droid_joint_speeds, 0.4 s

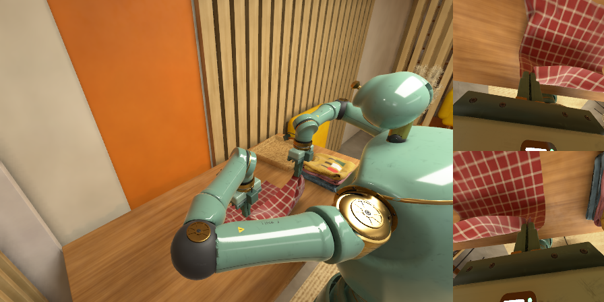R joints 107 27 -87 122 -118 107 61, 391 -54 943, -1 7 -100, 0 -100 -7, 2. L joints 121 65 -104 132 -112 101 34, 394 250 940, 0 -7 -100, 0 -100 7, 1. Torso joints 231. Base. Camera 32 613 1477, 67 -55 -50, -66 -75 -6

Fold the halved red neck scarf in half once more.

[-0.06, -0.03, -0.13, -0.40, -0.05, -0.12, -0.31, 1.00, -0.17, -0.20, -0.03, -0.39, -0.04, -0.14, -0.13, 1.00, 0.000, 0.000, 0.000, 0.000]
